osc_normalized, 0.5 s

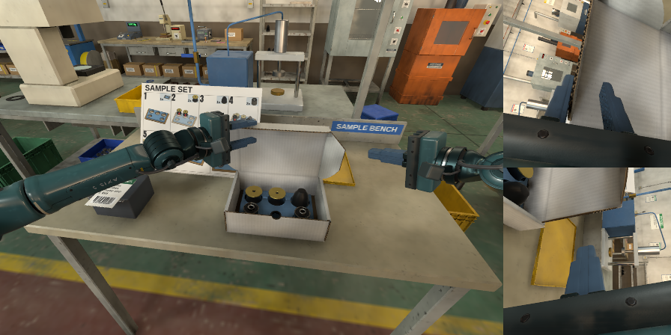R 595 -216 210, 68 67 -30, 21 21 95, 0. L 615 74 238, 69 -72 -11, -15 0 -99, 33. Base. Head 7 36. Camera 116 11 491, 81 10 -58, 12 -99 0

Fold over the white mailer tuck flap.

[0.000, 0.000, 0.000, 0.000, 0.000, 0.000, 1.00, 0.004, -0.001, -0.090, -0.008, 0.000, -0.001, 0.41, 0.000, 0.000, 0.000, 0.000, 0.000]
